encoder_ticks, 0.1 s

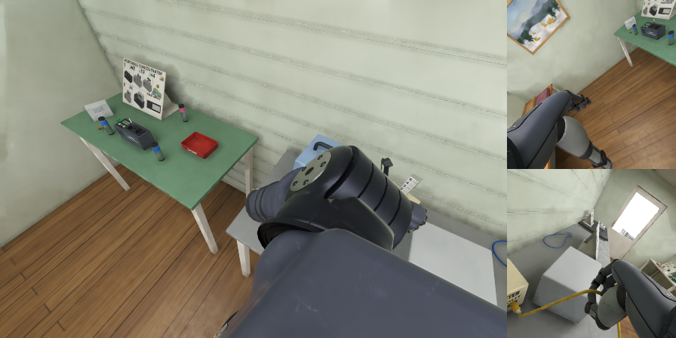R joints 30 14 128 110 -66 -54 53, -166 -567 239, -30 -15 -94, -95 4 30, 0, tips 17 41 107, 19 51 108, 7 45 63, -11 43 56, -22 42 51. L joints 71 52 -36 134 69 -114 62, 430 217 576, 0 0 -100, -100 0 0, 96, tips 15 12 123, 21 -106 124, 4 -106 125, -13 -107 122, -28 -104 102. Torso joints 939. Base. Head -58 50. Camera 91 -66 846, 34 -54 -77, -85 -53 0
2394,2202,3499,3303,1293,1432,2656,0,17,41,107,19,51,108,7,45,63,-11,43,56,-22,42,51,2857,2641,1634,3573,2839,756,2755,96,15,12,123,21,-106,124,4,-106,125,-13,-107,122,-28,-104,102,939,0,0,2048,1389,2616

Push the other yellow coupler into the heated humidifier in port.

2396,2197,3494,3316,1295,1436,2652,0,19,51,101,21,42,102,7,45,63,-10,43,56,-21,41,51,2855,2644,1636,3573,2839,759,2753,96,15,12,123,21,-106,124,4,-106,125,-13,-107,122,-28,-104,102,939,0,0,2048,1391,2616
